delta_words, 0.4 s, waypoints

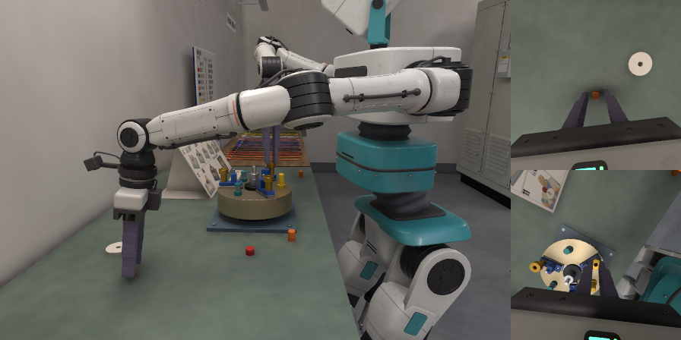R 44 221 1007, 0 100 0, 97 0 24, 14. L -250 347 625, -15 99 -2, -10 0 100, 40. Base. Camera 1192, 0 24 97, 100 1 0

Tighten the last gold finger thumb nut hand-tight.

R up 2 ccw 6 L right 0 B500500500
